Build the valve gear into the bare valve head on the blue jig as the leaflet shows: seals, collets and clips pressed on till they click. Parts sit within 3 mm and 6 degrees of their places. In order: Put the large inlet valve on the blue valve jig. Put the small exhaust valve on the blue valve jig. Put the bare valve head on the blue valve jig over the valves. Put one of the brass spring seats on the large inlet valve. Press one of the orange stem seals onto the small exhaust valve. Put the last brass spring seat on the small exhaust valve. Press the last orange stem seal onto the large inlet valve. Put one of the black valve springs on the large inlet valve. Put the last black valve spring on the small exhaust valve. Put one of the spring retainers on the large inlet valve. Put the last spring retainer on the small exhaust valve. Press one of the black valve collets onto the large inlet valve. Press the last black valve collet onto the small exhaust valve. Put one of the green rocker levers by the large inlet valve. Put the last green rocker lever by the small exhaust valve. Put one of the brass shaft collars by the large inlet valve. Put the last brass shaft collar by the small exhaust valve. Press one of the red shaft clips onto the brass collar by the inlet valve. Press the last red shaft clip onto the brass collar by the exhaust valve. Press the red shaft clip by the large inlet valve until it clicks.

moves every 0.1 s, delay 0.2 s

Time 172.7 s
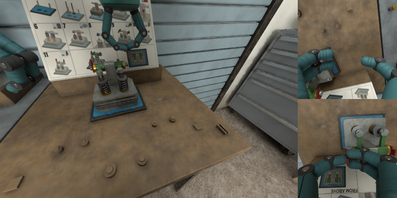C540 R482524327500600499405500468000t500491629i512507630m488507630e552474305 L437528285500600500400500503047t500533630i512469630m488469630e384479233 E483540

hold
hold
hold
R500502500499500501500
R500503499
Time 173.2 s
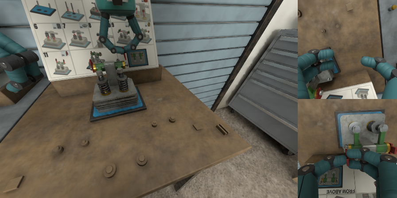C540 R480526328500600500405500468000t500491629i512507630m488507630e551475305 L437528285500600500400500503047t500533630i512469630m488469630e384479233 E483540

R500504499499500501500
R499505498499500502500
R499506499
R500506499499500500500
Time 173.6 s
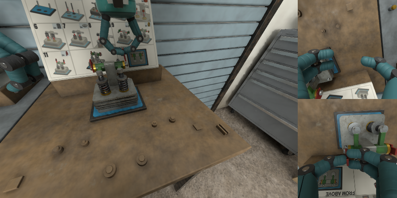C540 R480527328498600498405498468000t500491629i512507630m488507630e552476305 L437528285500600500400500503047t500533630i512469630m488469630e384479233 E483540

R500506500
R499505500
R499504500
hold
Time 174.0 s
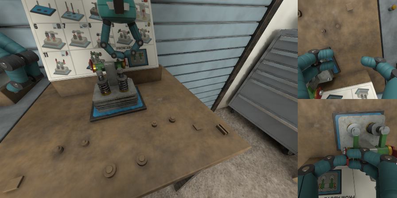C540 R480530327498600497405497468000t500491629i512507630m488507630e552478305 L437528285500600500400500503047t500533630i512469630m488469630e384479233 E483540

hold
hold
hold
hold
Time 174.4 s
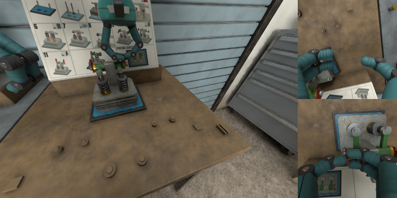C540 R480530327498600497405497468000t500491629i512507630m488507630e552478305 L437528285500600500400500503047t500533630i512469630m488469630e384479233 E483540

hold
R499500499t500504499i500494497m500494497
hold
hold
R500501500499500502500
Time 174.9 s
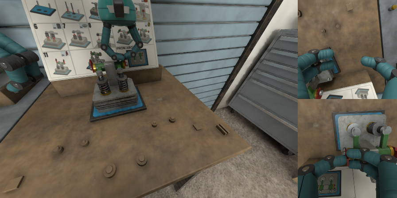C540 R480530327498600497405497468000t500491629i512506631m488507631e552478305 L437528285500600500400500503047t500533630i512469630m488469630e384479233 E483540

R500501500499500503500
R501502501498500504500
R501503501497500505500
R501505501498501504500
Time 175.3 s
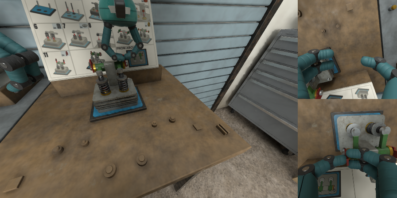C540 R480530327494600495406493468000t500491629i512506631m488507631e553479305 L437528285500600500400500503047t500533630i512469630m488469630e384479233 E483540

R501505501499500503500
R500504500
R500504500
R500504500
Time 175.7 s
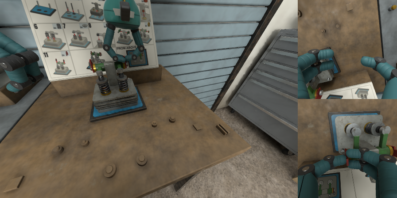C540 R480532327489599493406488468000t500491629i512506631m488507630e556481305 L437528285500600500400500503047t500533630i512469630m488469630e384479233 E483540

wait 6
Ri500495496m500496498
R499502500t500502499i500498498m500498499
Rt500499500i500501500m500501500
Rt500498500i500502500m500502500
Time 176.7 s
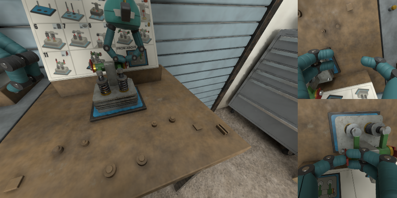C540 R480532327489599493406488468000t500490629i512506631m488507630e556481305 L437528285500600500400500503047t500533630i512469630m488469630e384479234 E483540

Rt500497500i500503500m500503500
Rt500496500i500505500m500505501
Rt500494500i500508500m500508501
Rt500497500m500509502
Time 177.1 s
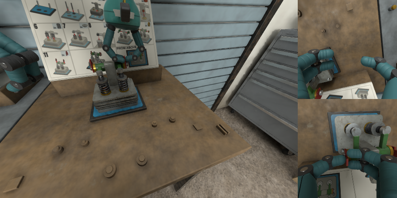C540 R480532327489599493406488468004t500487629i512509630m488508629e556481305 L437528285500600500400500503047t500533630i512469630m488469630e384479233 E483540

Ri500504500m500508502
hold
hold
hold
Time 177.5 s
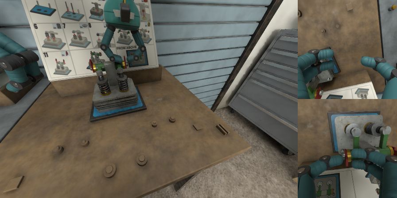C540 R480532327489599493406488468014t500484629i512515630m488516630e556481305 L437528285500600500400500503047t500533630i512469630m488469630e384479233 E483540

R500500500
R499499500
R499499501501501499500m500501501
R500499501502501498500t500505500i500496500m500497501
R501499501503500498500t500506500i500495500m500495500
Ri500495500m500494499
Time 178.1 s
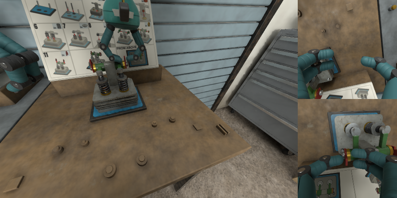C540 R480532328491599495406489469013t500485629i512514630m488517631e555480305 L437528285500600500400500503047t500533630i512469630m488469630e384479233 E483540

Rt500503500i500495500m500494499
Rt500498500i500495500m500495500
Ri500495500m500495500
Ri500496500m500495500
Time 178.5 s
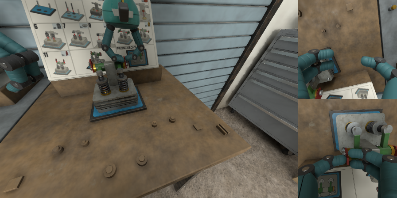C540 R480532328491600496406491468002t500490629i512508631m488510631e555480305 L437528285500600500400500503047t500533630i512469630m488469630e384479233 E483540

Rt500500499i500500499m500499500
Rt500503499i500499499m500499499
Rt500505498i500498498m500498498
Rt500506498i500496499m500497498
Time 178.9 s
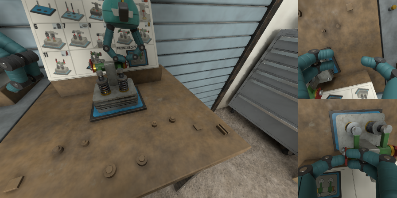C540 R480532328491600496406491468001t500488629i512506630m488507631e555480305 L437528285500600500400500503047t500533630i512469630m488469630e384479233 E483540

R500499500i500496498
R500498501i500495498m500496498
R500496501
R500495500
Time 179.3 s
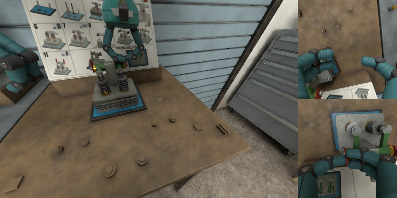C540 R480531328491600496406491468000t500490629i512506630m488507630e555480305 L437528285500600500400500503047t500533630i512469630m488469630e384479233 E483540

R501495500i500495497
R501497500
hold
hold
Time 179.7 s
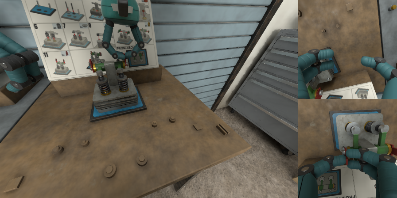C540 R480529328491600496406491468000t500490629i512505631m488506630e555479305 L437528285500600500400500503047t500533630i512469630m488469630e384479233 E483540

R500500500
hold
hold
R500500500501501500500
R500501500502501500500
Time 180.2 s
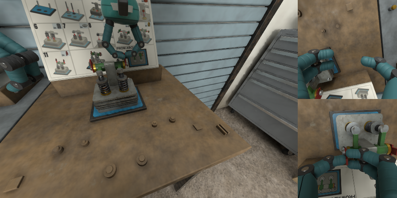C540 R480529328491600496406491468000t500490629i512505631m488506630e555479305 L437528285500600500400500503047t500533630i512469630m488469630e384479233 E483540

R500502499503501500500
R500503499504500500500
R501503499503500500500i500494496m500497499
R501503500502501500500
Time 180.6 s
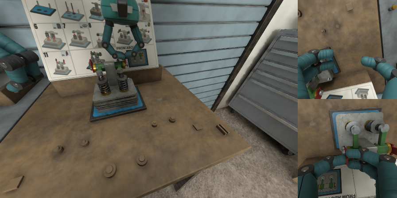C540 R480530328491600500405492469000t500490629i512505631m488507630e556479305 L437528285500600500400500503047t500533630i512469630m488469630e384479233 E483540

R500504500
R500505500
hold
R500502500
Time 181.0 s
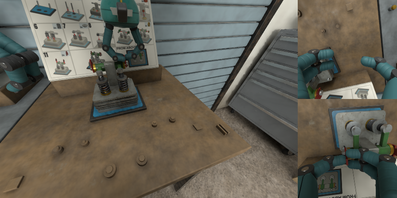C540 R480531328491600503405492469000t500490629i512505631m488507630e557480305 L437528285500600500400500503047t500533630i512469630m488469630e384479233 E483540

R500502500
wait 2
Rt500502499i500497498m500499499
R500500500t500500501i500499500m500499500
Rt500498500i500502500m500502500
Rt500497500i500503500m500503500
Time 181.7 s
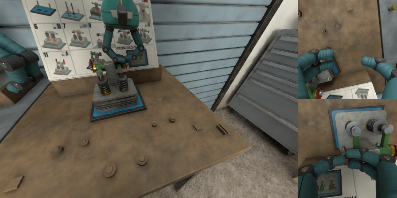C540 R480532328491600503405492469000t500490629i512505630m488507630e557480305 L437528285500600500400500503047t500533630i512469630m488469630e384479233 E483540

Rt500496500i500505500m500504500
Rt500494500i500508500m500507500
R500500500t500497500i500507500
hold
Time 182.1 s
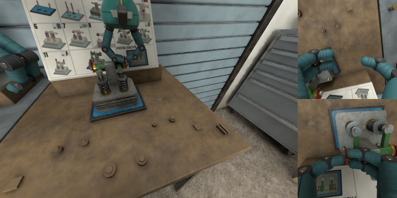C540 R480532328491600503405492469008t500485629i512510630m488511631e557480305 L437528285500600500400500503047t500533630i512469630m488469630e384479233 E483540

hold
hold
R500494500 L503498506501499500500t500497499i500504500m500504500
R501487500500499500500 L508495513501497499500t500489499i500512500m500512500
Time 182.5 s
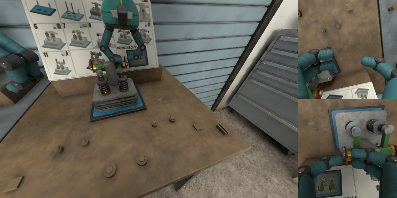C540 R480532327491600503405492469014t500484629i512515630m488515631e557480305 L437528285500600500400500503047t500533630i512469630m488469630e384479233 E483540

R508480497500498500500 L515491524502494498500t500489500
R517478493500496499500t500496500i500504500m500504500e517486502 L521489533504491498500t500488500i500512500m500512500
R529486487500492498500t500488500i500513500m500512500 L524489539505488497500t500492500i500505500m500505500
R540497482500489497500t500484500i500516500m500516500 L525490540505487497500t500497500i500502500m500502500
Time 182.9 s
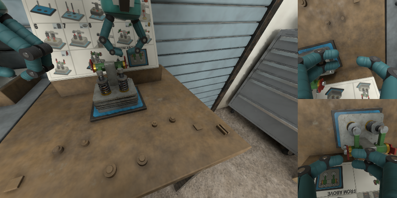C540 R484524326491600503406493466015t500483629i512515630m488516631e560476306 L443524295502600503400502494024t500522629i512480630m488480630e390478241 E483540

R546506479499487496500 L524493540505488497500t500504499i500501499m500501499
R547509479499486496500 L523496538505489497500t500502500i500502500m500502500
R546510479499486496500 L520503532504491497500t500501500i500501500m500501500
R544509480499488497500 L516509526503493497500t500497500i500502500m500502500
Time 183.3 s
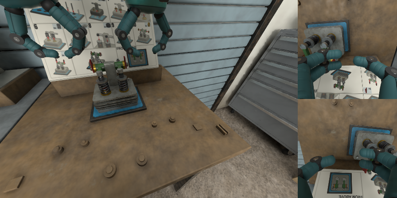C540 R502525318496600502414497450045t500468629i512530631m488531631e578477304 L453521312505599510403507477020t500521629i512483630m488483630e401478252 E483540

R533505485499492497500 L509510517503495498500t500499500i500500501m500500501
R522503490499495498500 L504508508t500497499i500502500m500502500
R510501495 L501505502t500498500i500500501m500500501
Li500501499m500501499
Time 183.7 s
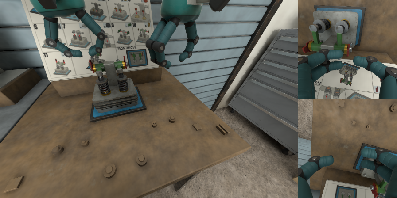C540 R517528311499600501421500438047t500467629i512531631m488531631e591477301 L458525320507599514405511470017t500519629i512484631m488484631e406480255 E483540

Li500499500m500499500
Li500499500m500499500
Li500500501m500500501
L500501499
L500504499
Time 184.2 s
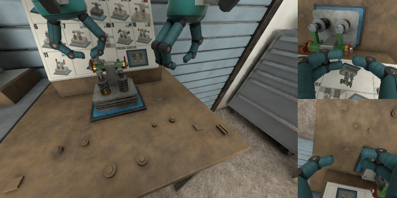C540 R518528311499600500421500438047t500467629i512531631m488531631e592477300 L458525320507599514405511470016t500517629i512484631m488484631e406480255 E483540

L500507499
L501509499501500501500i500500499
L501509500
L500509501t500496500i500505499m500505499
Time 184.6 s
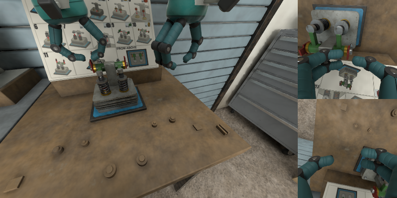C540 R518528311500600500421500438047t500467629i512531631m488531631e592477300 L458528320506599515405511470015t500517629i512485631m488485631e406481255 E483540

L499507501t500495500i500505500m500506499
L500504500
L500502500t500496500i500505500m500505500
Lt500497500i500505500m500505500
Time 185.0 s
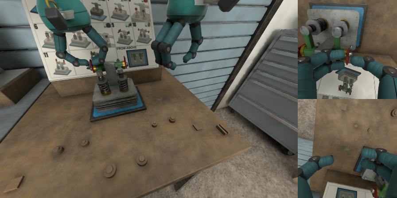C540 R518528311499600500421500438047t500467629i512531631m488531631e592477300 L458531320506599515405510470006t500513629i512489630m488490630e406483255 E483540

Lt500497500i500505500
Lt500496500i500504500m500504500
Lt500500499i500500499m500500499
Lt500499498i500501499m500501499
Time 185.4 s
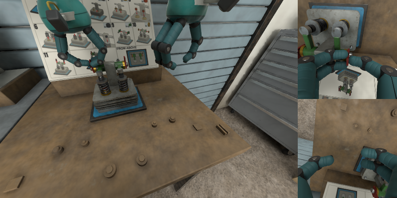C540 R518528311499600500421500438047t500467629i512531631m488531631e592477300 L458531320506599515405510470000t500510630i512493631m488494631e406483255 E483540

Lt500497497i500503498m500503498
Li500503498
L500499500t500496498i500504498m500504498
L500498500499500500500t500496498
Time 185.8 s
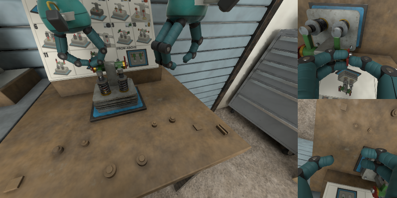C540 R518528311499600500421500438047t500467629i512531631m488531631e592477300 L458531320506599515405510470000t500510629i512494630m488494630e406483255 E483540

L500496500497500499500
L500495500495501498500
L499496501494500498500
L499497501494500498500
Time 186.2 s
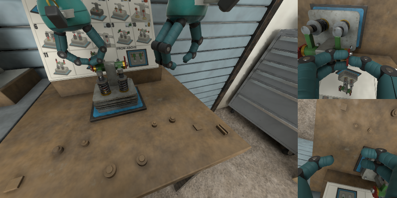C540 R518528311499600500421500438047t500467629i512531631m488531631e592477300 L458530320508599511405511470000t500509629i512494630m488494630e407482256 E483540

L500498501495500498500
L500498501496500499500
hold
L500499500499500500500
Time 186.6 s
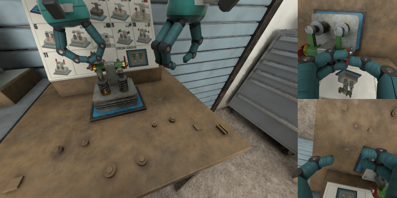C540 R518528311500600500421500438047t500467629i512531631m488531631e592477300 L458529320510599503406511469000t500509629i512494630m488494630e410481257 E483540

hold
L500500500
hold
L500501500
L500502500500500499500
L500503500
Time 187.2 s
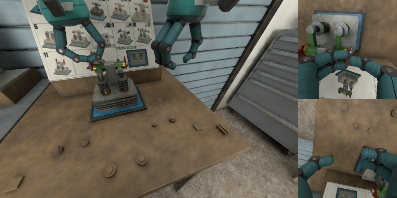C540 R518528311499600500421500438047t500467629i512531631m488531631e592477300 L458529320510599503406511469000t500509629i512494630m488494630e410481258 E483540

L500504500500500499500
L500505500
L500507500
L500508500
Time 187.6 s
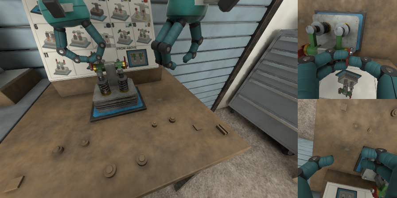C540 R518528311499600500421500438047t500467629i512531631m488531631e592477300 L458529320512599503406512469000t500509628i512494630m488494630e410482257 E483540

L499509500
L499510500
hold
L499510499499500500500t500497501
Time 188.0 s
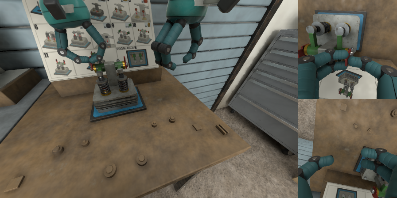C540 R518528311499600500421500438047t500467629i512531631m488531631e592477301 L458530321512599503406512469000t500509627i512493629m488493629e410482257 E483540

Lt500496500
hold
hold
L499504500
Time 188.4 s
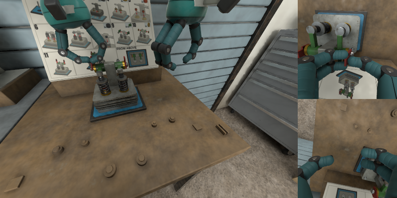C540 R518528311500600500421500438047t500467629i512531631m488531631e592477301 L458530321512599503406512469000t500509627i512493629m488493629e410482258 E483540

L499499500
L500497500
L500496500
L500496500
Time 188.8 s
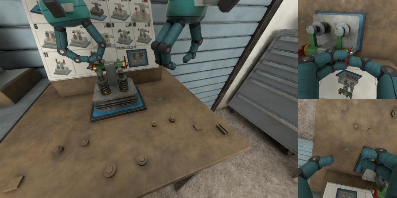C540 R518528311500600500421500438047t500467629i512531631m488531631e592477301 L458529320512599502406512469000t500509629i512494630m488494630e410481258 E483540

hold
L500499500
L500500500
hold
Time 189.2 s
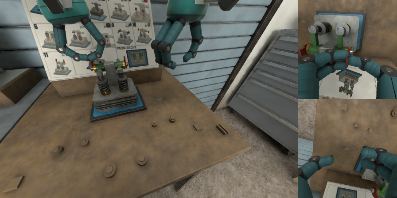C540 R518528311499600500421500438047t500467629i512531631m488531631e592477301 L458528320512599503406512469000t500509629i512494630m488494630e410481258 E483540

R500501500
hold
hold
Lt500495497
L499501500
hold
L500501500
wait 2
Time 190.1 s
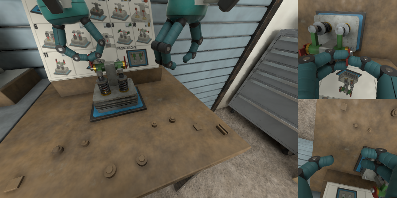C540 R518528311499600500421500438047t500467629i512531631m488531631e592477300 L458528320512599503406512469000t500509629i512494630m488494630e410481257 E483540

hold
L501501500500501501500
L501502500501501502500
L501503500501500502500
L501504500
L501504500
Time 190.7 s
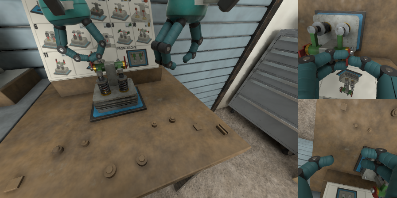C540 R518528311499600500421500438047t500467629i512531631m488531631e592477300 L458529320510599503405510470000t500509629i512494630m488494630e411481258 E483540

L501503500
L501503500
hold
hold
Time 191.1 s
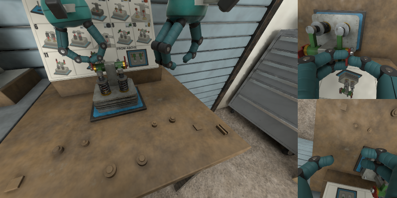C540 R518528311499600500421500438047t500467629i512531631m488531631e592477300 L458530320509600503405510470000t500509629i512494630m488494630e411482258 E483540

L500501500
L500501500500500499500
L499501500501500497500
L499500500501500496500
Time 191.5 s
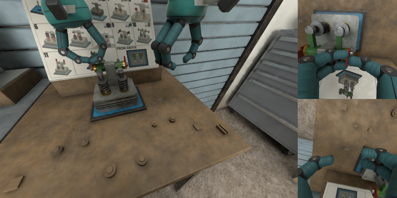C540 R518528311500600500421500438047t500467629i512531631m488531631e592477300 L458530320510599503405510470000t500509629i512494630m488494630e410482258 E483540

L499501499501500495500
L499502500501500495500
L499503500501500497500
L500503500501500498500
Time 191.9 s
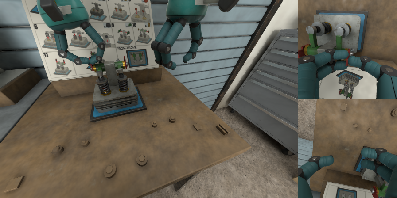C540 R518528311499600500421500438047t500467629i512531631m488531631e592477300 L458530320517598505406517470000t500509629i512494630m488494630e408484256 E483540

L500504500
L500504500
L500504500
hold
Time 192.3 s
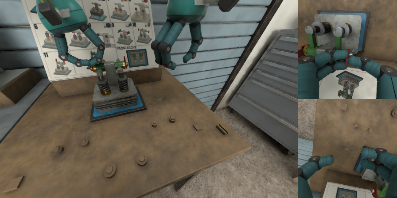C540 R518528311499600500421500438047t500467629i512531631m488531631e592477301 L458531320518598506407519470000t500509629i512494630m488494630e407485255 E483540

hold
L500502500t500496497i500502499m500503499
Lt500499499i500501500m500501500
L500501500t500501500i500499500m500499500
Lt500502500i500498500m500498500
Lt500504500i500496500m500496500
Lt500505500i500495500m500495500
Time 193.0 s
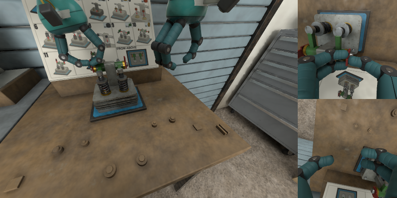C540 R518528311499600500421500438047t500467629i512531631m488531631e592477301 L458531320518598506407519470000t500510629i512493630m488493630e407485255 E483540

Li500492501m500492501
Lt500503501i500493501m500492501
Li500496501m500493501
Li500499500
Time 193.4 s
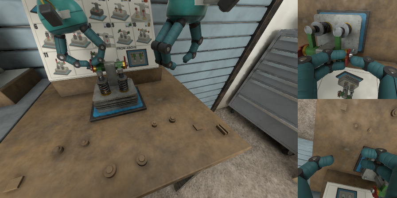C540 R518528311499600500421500438047t500467629i512531631m488531631e592477300 L458532320518598506407519470010t500515629i512487630m488487630e407485255 E483540

Lm500500501
L500497500m500502500
L500494500
L500487500
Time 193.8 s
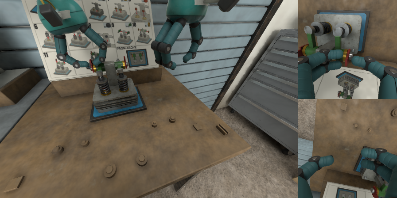C540 R518528311499600500421500438047t500467629i512531631m488531631e592477300 L458532320518598506407519470015t500516630i512485631m488483631e407485255 E483540

L499482498t500504500i500496500m500497500
L495479491500502502500t500513500i500487500m500488500
L489481482499505503500t500516500i500484500m500485500e486487493
L482486471499508505500
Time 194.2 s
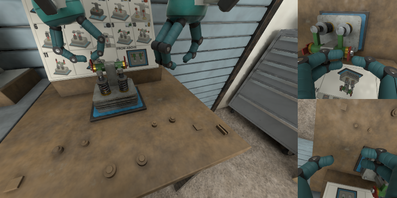C540 R518528311499600500421500438047t500467629i512531631m488531631e592477300 L457525319518598506406519470018t500518630i512483631m488483631e406481255 E483540

L477491461499511506500
L475497457499513507500
L475500457499513507500
L475502457498512507500
